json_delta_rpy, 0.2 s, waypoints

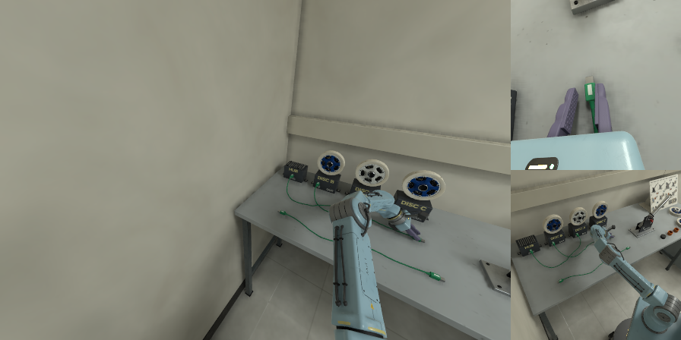R 529 -483 21, -52 -66 -55, -79 62 0, 27. Base. Camera 31 186 625, 87 1 -50, 1 -100 0

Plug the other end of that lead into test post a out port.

{"arm": {"position": {"x": -1.0, "y": -1.0, "z": -6.0}}, "base": {"forward": 0.1, "left": -0.1, "turn_left": 0.0}}
